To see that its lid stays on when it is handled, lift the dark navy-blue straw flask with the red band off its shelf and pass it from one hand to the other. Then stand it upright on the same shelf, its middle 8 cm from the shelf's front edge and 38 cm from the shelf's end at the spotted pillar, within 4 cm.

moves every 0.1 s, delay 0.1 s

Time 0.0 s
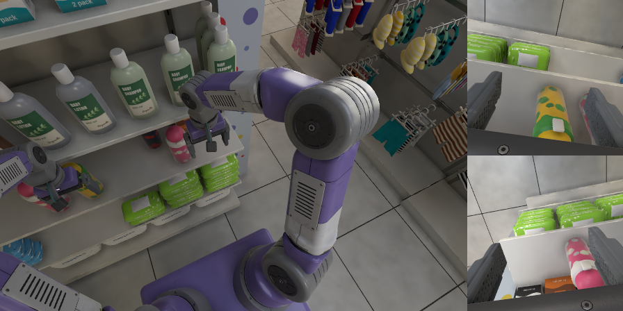C560 R485654347500600500409500458094e536563303 L387674316500600500409500458094e414574260

hold
R499501500501498501500 L501501500501501500500
R496503499501496502500 L502503501502502501500
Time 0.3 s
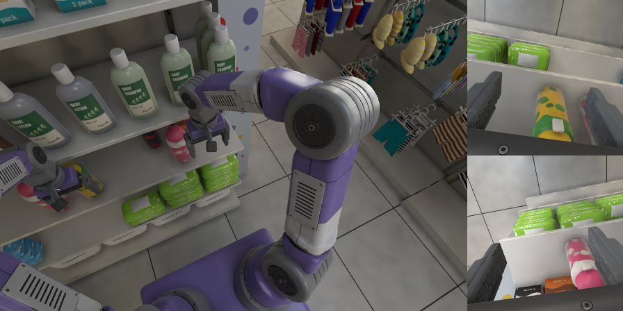C560 R485654347500600500409500458094e536563303 L387674316500600500409500458094e414574259

R494507498503493503500 L504506502504503502500
R491512498505488505500 L507509504505504502500
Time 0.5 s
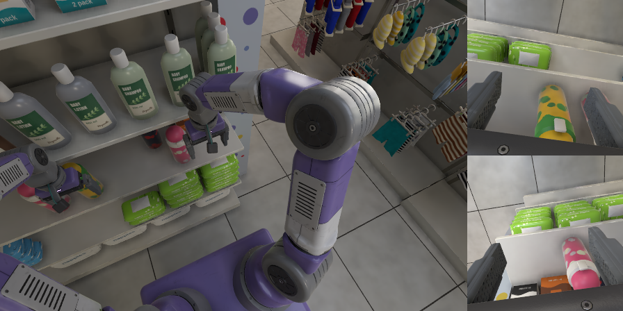C560 R484656347497600502412499452094e537563303 L388675316499600503408500461094e414573259

R490514497505485506500 L508510505507506502500
R489515495505485506500 L509510506508506503500
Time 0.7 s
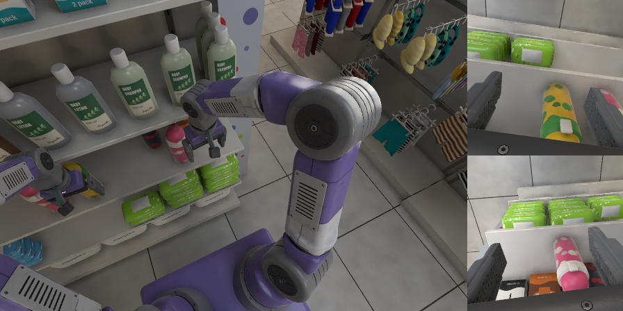C560 R482659346492600506418497443094e537563303 L390678317497600508406501465094e414573258

R488515494506484507500 L508510507508506503500
R487515494506484508500 L508510508509507502500
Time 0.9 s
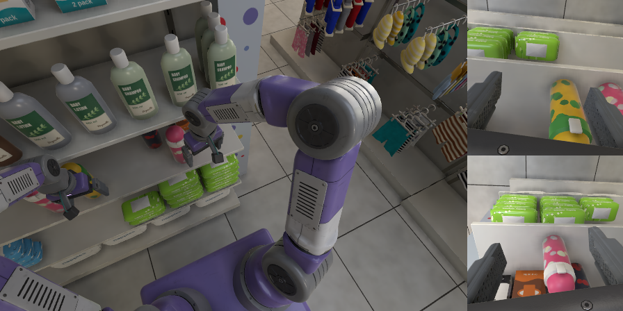C560 R479662345486599509426496433094e537563303 L392680319496599515405500469094e415572258

R487516495506485508500 L509511509509506502500
R487517494506484507500 L509511509509506502500
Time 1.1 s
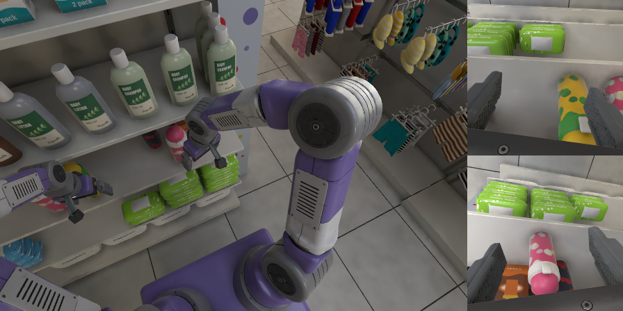C560 R477665344481598511432495426094e538563303 L393682320495598520404501473094e414572258

R486517494505484508500 L509511510510506502500
R485517494505485509500 L508510511510506501500
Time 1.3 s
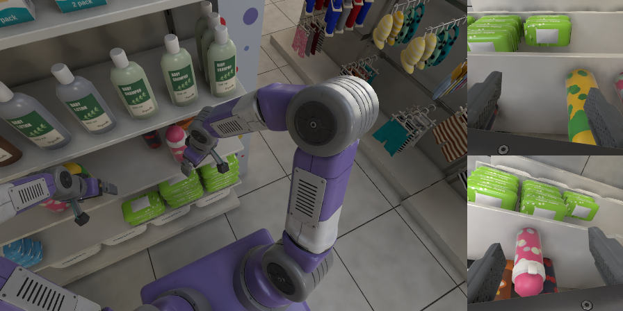C560 R474669343474596512443495418094e537564305 L395684322495596527403501478094e414573258

R485517494505485510500 L508510513510506501500
R485518493505486510500 L509510514511506501500
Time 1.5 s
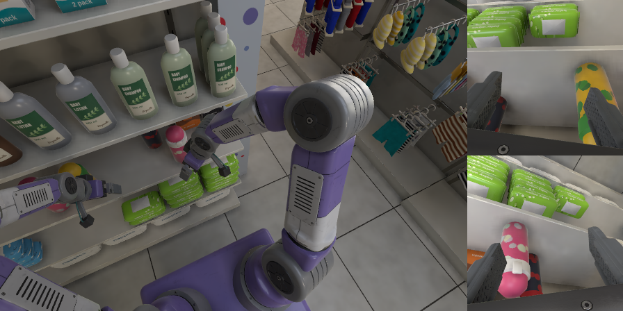C559 R470674341464592512456494411094e537566309 L398687326496593537401502483094e413574259

R485518492505486511500 L509510516512506501500
R485518491504486512500 L509510517513505501500
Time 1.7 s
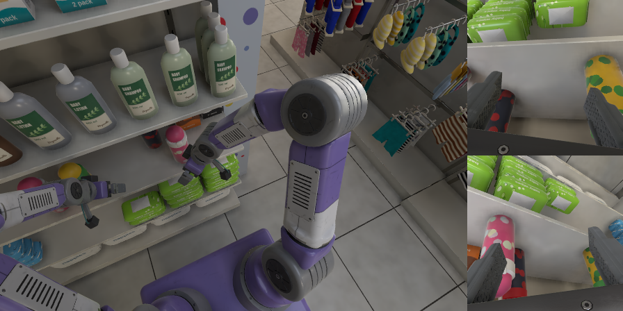C560 R466678339455589511466495406094e537569312 L400689329497589545401502488094e411576260

R485519491504488513500 L509509518513505501500
R485519491503489514500 L509508519514505501500
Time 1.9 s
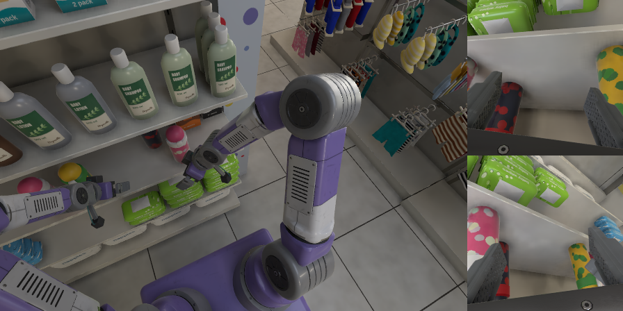C559 R464681338448585510474495404094e537571315 L401691332498586552400503491094e410577261

R484518490503490515500 L509506520515505500500
R483518490503492516500 L509504521515505500500
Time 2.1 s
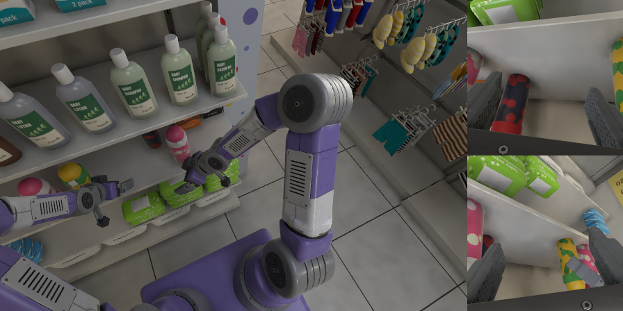C560 R459686335436577506484495401094e538579324 L404693338500578563400503496094e406582264

R482518489502494517500 L508504521515504500500
R483518490502495518500 L507505522516504499500
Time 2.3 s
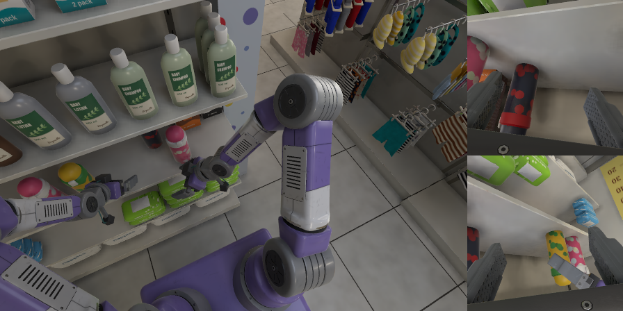C559 R455690333427568504490495401094e537586331 L406694343502570571400503500094e404586266

R484517491502498518500 L506504523517504499500
R484516492502500518500 L505502523517503499500
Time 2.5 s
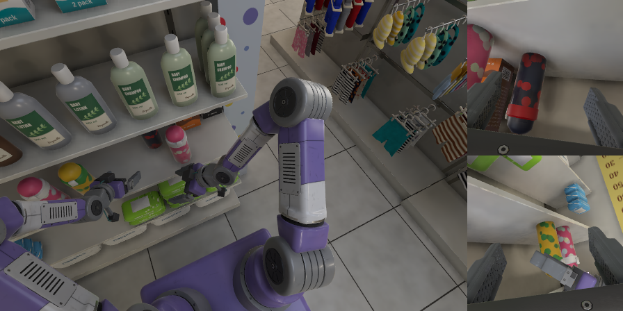C560 R451694331418557504492496400094e536595337 L407695348505560580400504503094e400592267

R486516493502502518500 L504501522517502499500
R487517493502504518500 L503500521517502500500
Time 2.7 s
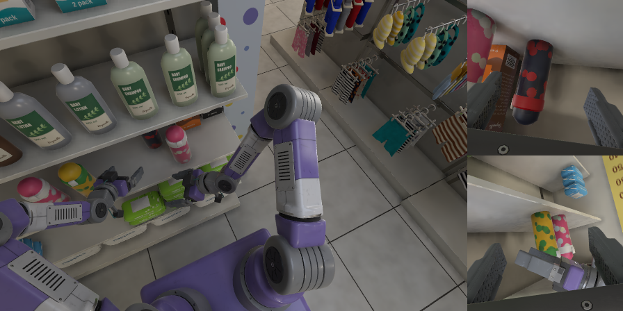C560 R448697329411545506492496400094e536606342 L408695353507550587400504506094e397598270

R487517494503506518500 L504498521518502500500
R487517494503507517500 L504498520518502500500
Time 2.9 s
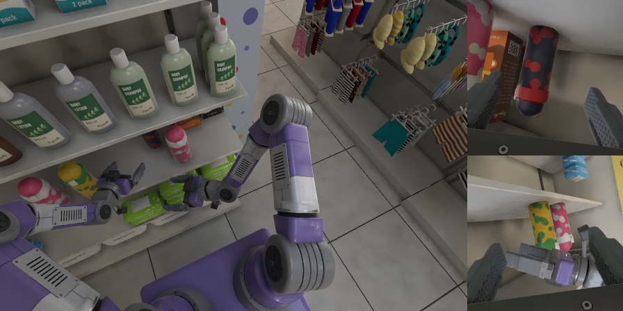C560 R445701328406532510488497401094e534620345 L409694357508537592400503508094e395605272

R488517494504508515500 L503498518518502500500
R489516495505509513500 L503498517517502500500
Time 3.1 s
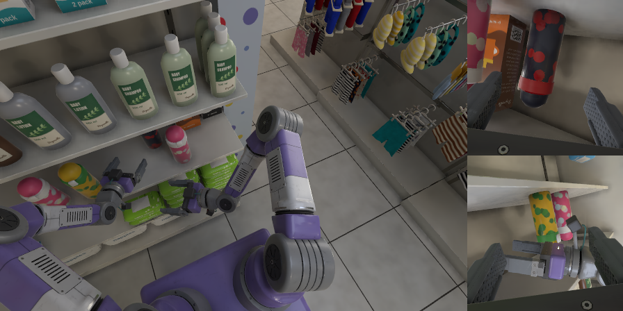C560 R442705326404521517483498402094e533633347 L410694362510524596401502510094e393612273

R492513497504508510500 L502499513514501500500
R495508498503506507500 L502498509510500500500
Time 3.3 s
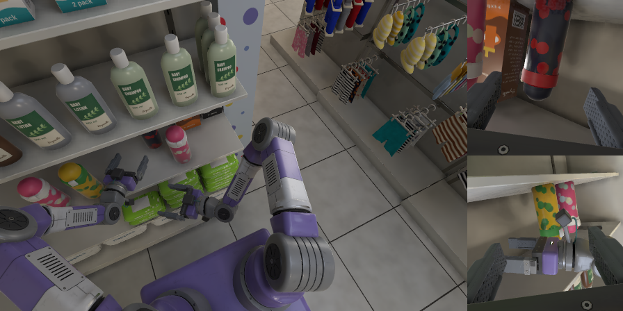C560 R441708326404512523476500403094e531643346 L410694365511514598401501511094e392619275

R498504499502503504500 L501499505506500500500
hold
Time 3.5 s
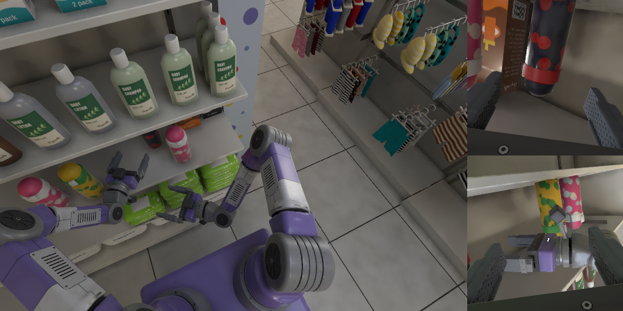C560 R440709325404509526474501403094e530647346 L411693366511509599401500511094e392622276

L500500500
hold
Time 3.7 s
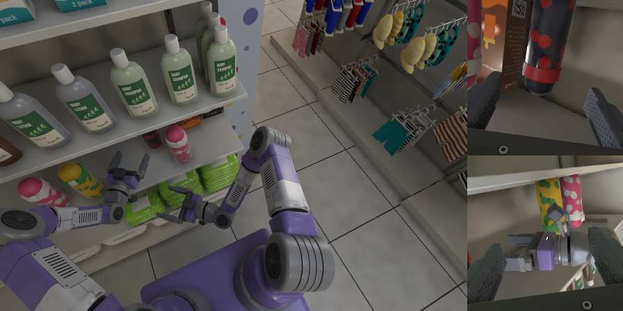C560 R440709325404508526474501403094e530648346 L411693366511508599401500511094e392622276

hold
L500501504
L500502511
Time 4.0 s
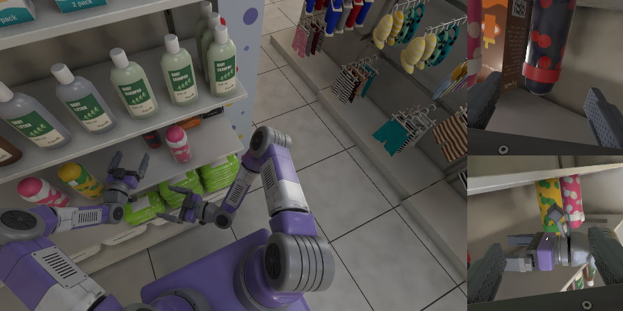C560 R440709325404509526474501403094e530647346 L410693366511508599401500511094e392622276

L502503523
L505504535
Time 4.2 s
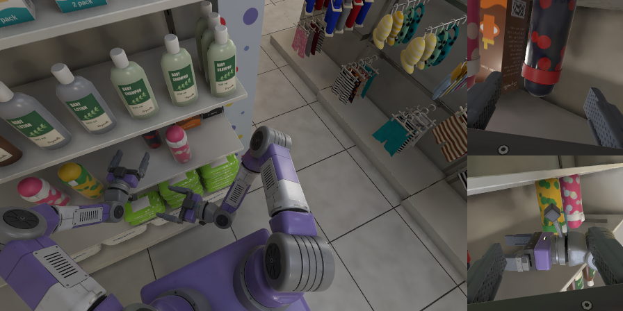C559 R440709325404509526474501403094e530647346 L410694370511508599401500511094e394624278

R500500500 L505505543
L503506546
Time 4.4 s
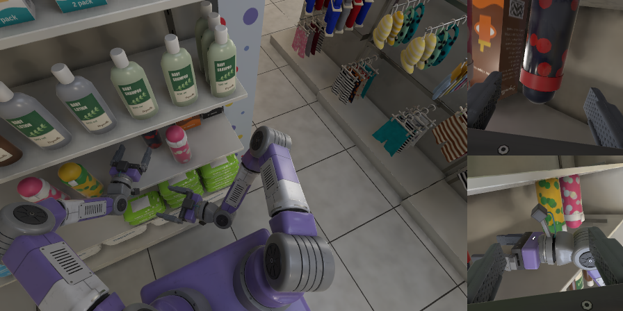C560 R440709325404509526474501403094e530647346 L412695378511508599401500511094e397628283

L502505545
L503503543
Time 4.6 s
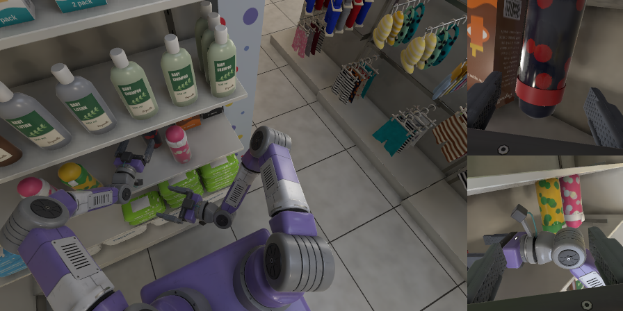C560 R440709325404509526474501403094e530647346 L412696389511508599401500511094e401632288

L505502538
L505502531
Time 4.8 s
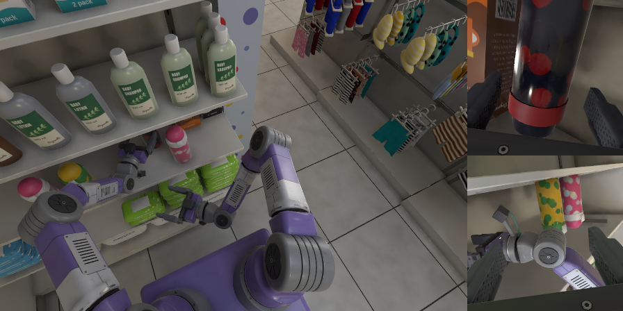C560 R440709325404509526474501403094e530647346 L413697396511508599401500511094e403634290

L504502522
L503502514
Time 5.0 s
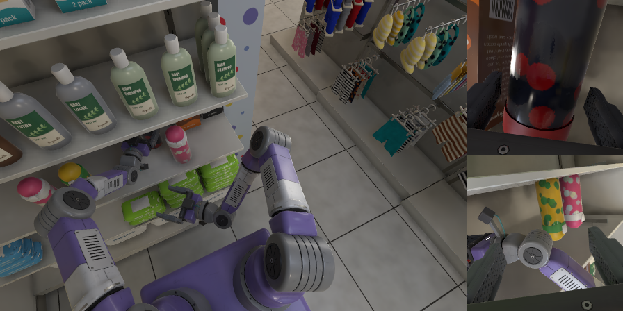C560 R440709325404509526474500403094e530647346 L414697404511508599401500511094e408639294

L502501507
L500500502
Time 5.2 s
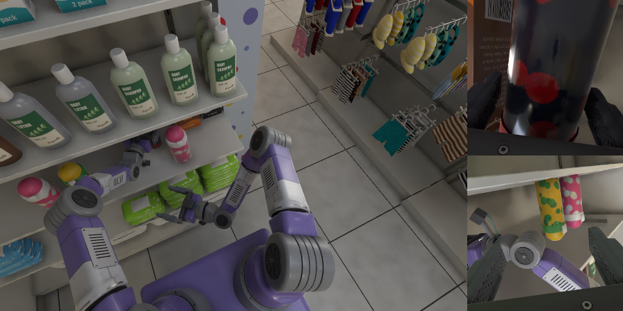C560 R440709325404509526474501403094e530647346 L415698407511508599401500511094e410640295

hold
L500500500500500500460
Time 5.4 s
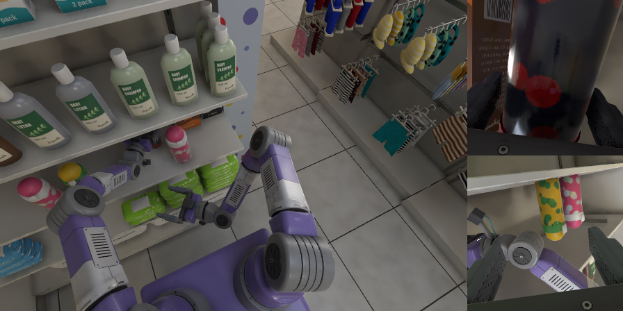C560 R440709325404509526474501403094e530647346 L415698407511508599401500511094e410640295

L500500500500500500460
L500500500500500500460
L500500500500500500460
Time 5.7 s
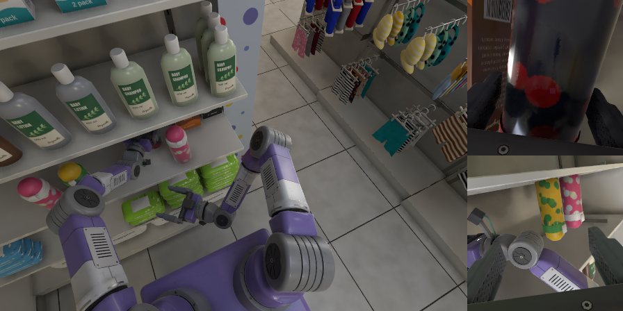C560 R440709325404509526474501403094e530647346 L415698407511508599401500511082e410640295

L500500500500500500460
L500500500500500500490
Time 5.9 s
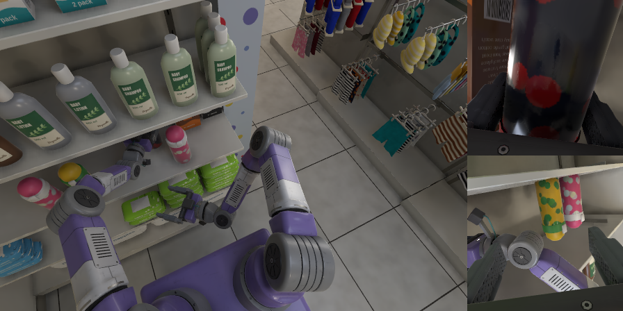C560 R440709325404509526474501403094e530647346 L415698407511508599401500511078e410640295

L500500500500500500490
L500500500500500500490
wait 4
L501495498
L502489494
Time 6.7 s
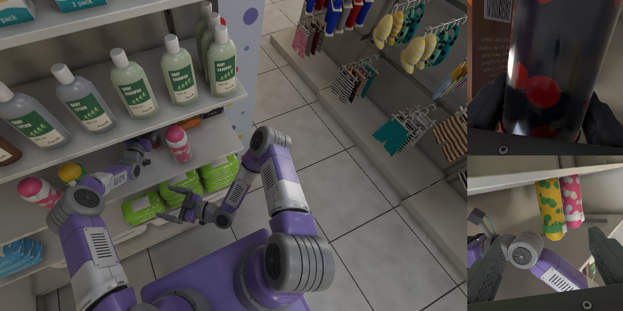C560 R440709325404509526474501403094e530647346 L415697407511509599401500511078e410640295

L502485484
L503487472
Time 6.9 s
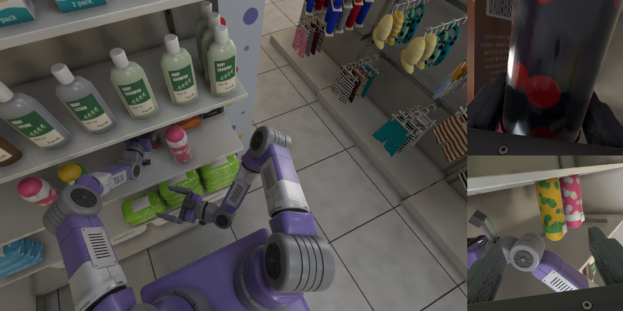C560 R440709325404509526474500403094e530647346 L416695405511509599401500511078e409637294

L503492460
L505496451
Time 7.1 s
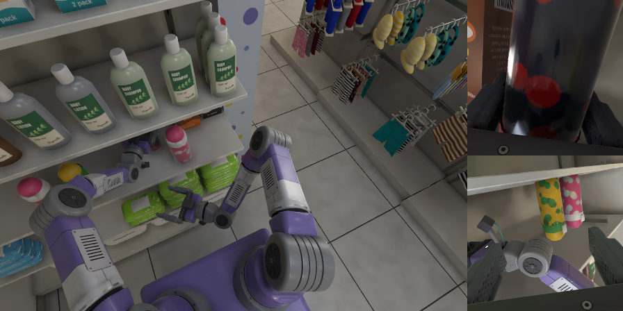C560 R440709325404509526474500403094e530647346 L416692397511509599401500511078e403629289

L507500447500501500500
L508502446500503500500
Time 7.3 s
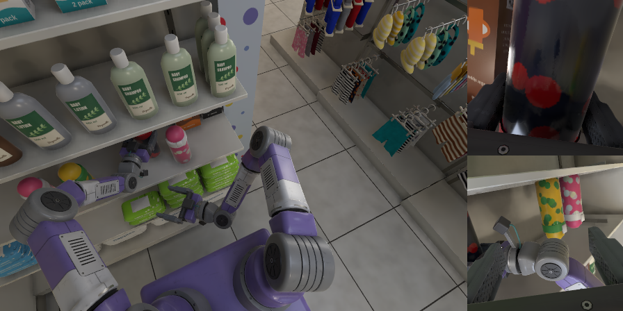C560 R440709325404509526474500403094e530647346 L417692389511509599401500511078e401626287

L508501445501507500500
L508500444501511500500
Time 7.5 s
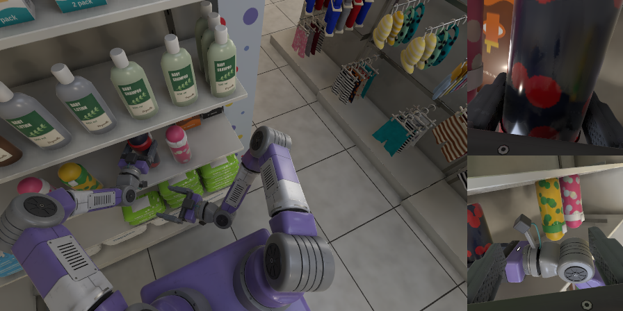C560 R440709325404509526474500403094e530647346 L419692374514509599401500514078e395622280

L508499444500513500500
L508499445500514500500
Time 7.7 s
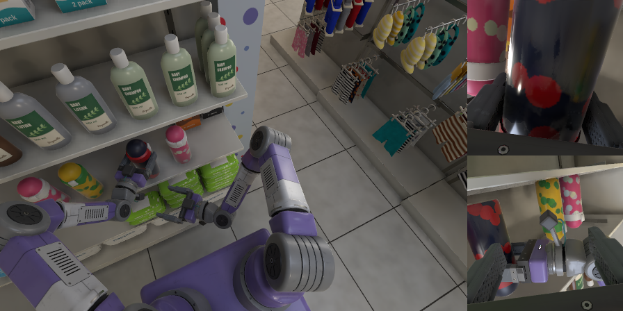C560 R440709325404509526474500403094e530647346 L421692361522509597402500522078e392619274

L507499448501513500500
L507499452501512500500
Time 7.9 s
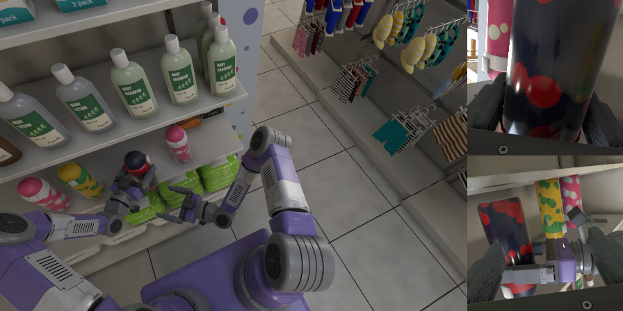C560 R440709325404509526474501403094e530647346 L422692350532509594405500532078e389617269

L505500464500509499500
L503500477500506499500
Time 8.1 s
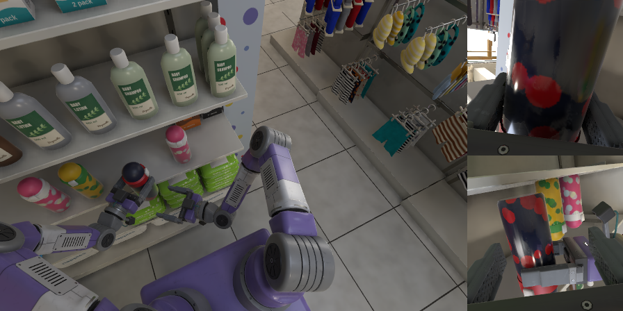C560 R440709325404509526474501403094e530647346 L423692342537509592407500538078e388616267

L502501488
hold
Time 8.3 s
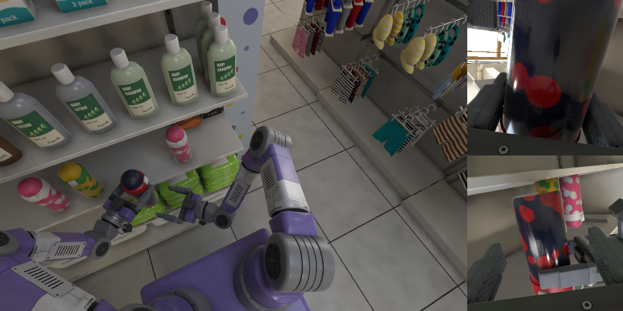C559 R440709325404509526474501403094e530647346 L424692336542509591409500542078e387615265

hold
hold
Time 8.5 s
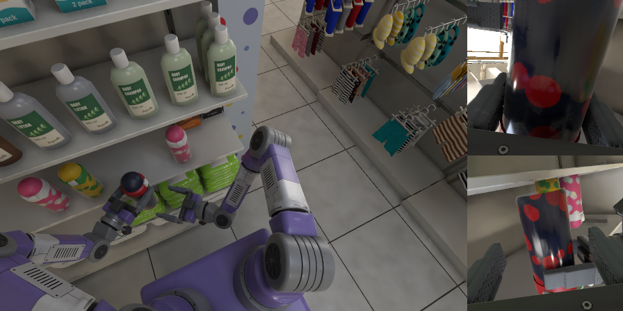C560 R440709325404509526474501403094e530647346 L424692335542509590409500542078e387615264

R492501502
R481502504
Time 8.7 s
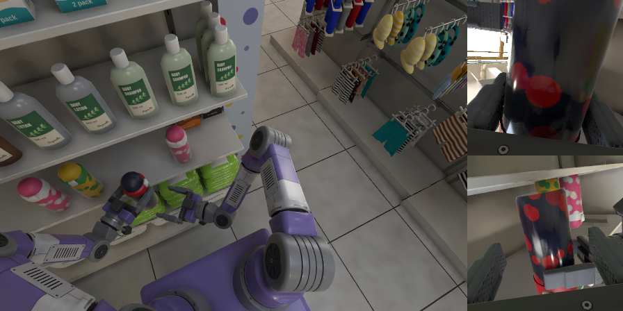C560 R438709326404509526474501403094e529648346 L424692335542509590409500542078e387615264

R468504506
R459505509
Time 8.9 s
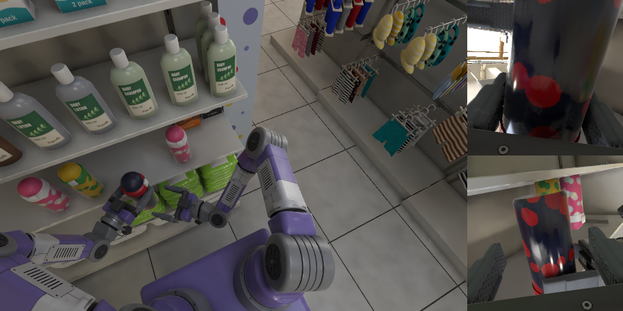C560 R432710327404509526474501403094e525649345 L424692335542509590409500542078e387615264

R462505510
R470504509
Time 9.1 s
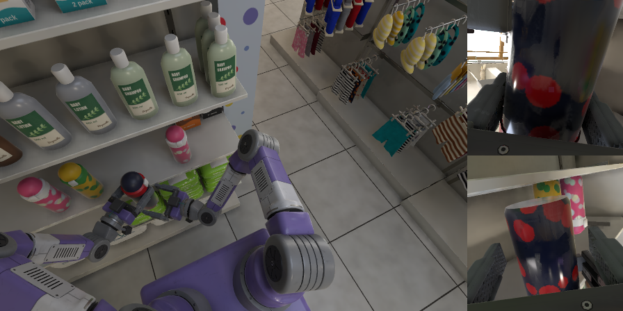C560 R423711329404508526474501403094e520650344 L424692335542509590409500542078e387615264

R480502507 L500499500
R488500504
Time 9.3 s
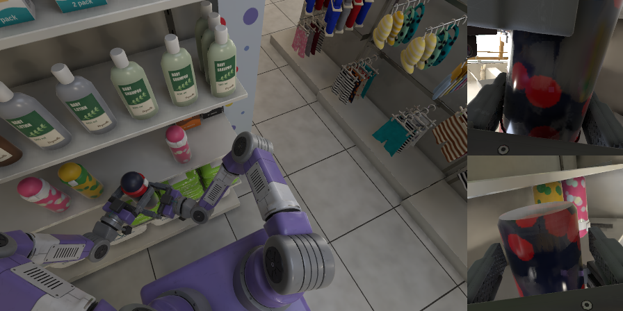C560 R419712331404508526474501403094e517651343 L424692335542509590409500542078e387615264

R495500502
hold
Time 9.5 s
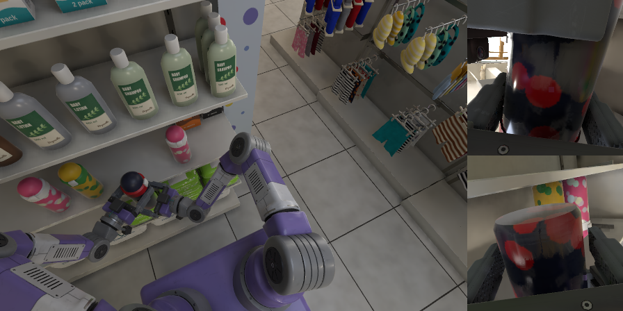C560 R417712331404509526474500403094e515651343 L424692335542509590409500542078e387615264

hold
R500500500500500500460
R500500500500500500460
R500500500500500500460
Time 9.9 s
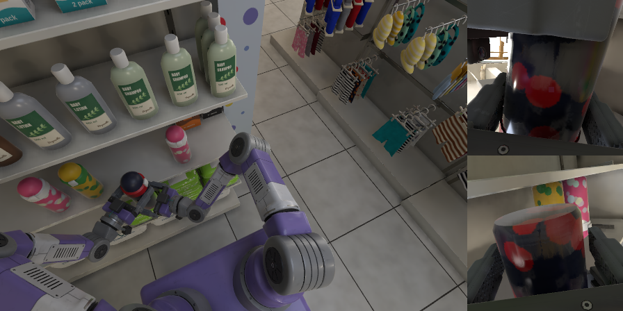C560 R417712332404509526474500403094e515651343 L424692335542509590409500542078e387615264

hold
R501500500500500500460
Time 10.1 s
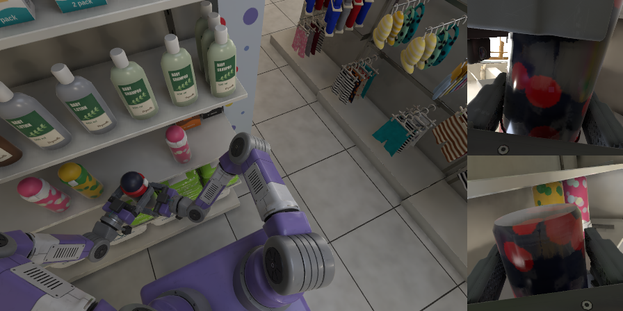C560 R417712332404509526474500403079e515651343 L424692335542509590409500542078e387615264

R500500500500500500490
R500500500500500500490
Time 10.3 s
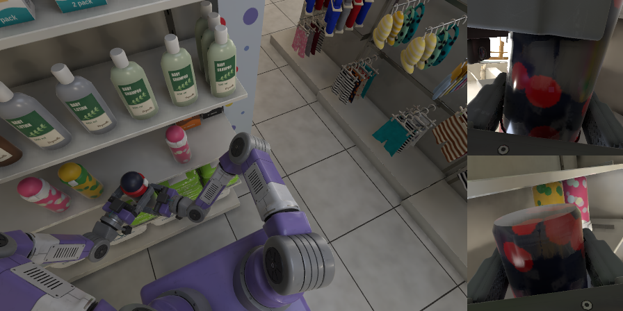C560 R417712332404509526474500403077e515651343 L424692335542509590409500542078e387615264

R500500500500500500490
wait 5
L500500500500500500516
hold
hold
hold
hold
